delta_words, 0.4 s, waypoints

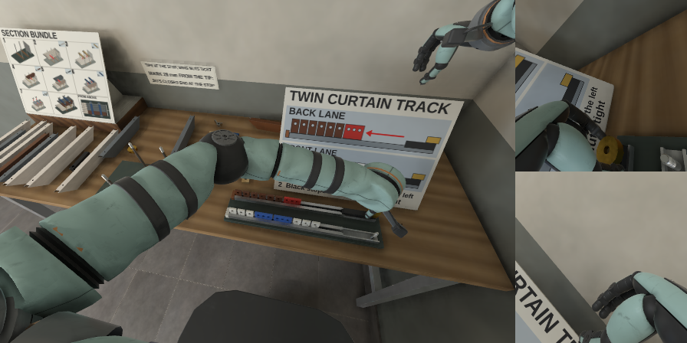R 337 210 424, 2 98 20, 10 -21 97, 26, tips 13 20 105, 18 58 106, 4 59 105. L 300 496 255, -1 100 -1, -83 -1 -55, 22, tips 12 -15 105, 12 -62 105, 6 -38 56. Base. Head 12 46. Camera 549, -2 78 62, 100 2 0

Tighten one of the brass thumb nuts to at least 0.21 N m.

R right 0 tipaway 0 open 1t500500500i500500500m500500500 L right 0 close 21t501487498i502514498m500500501 E501500
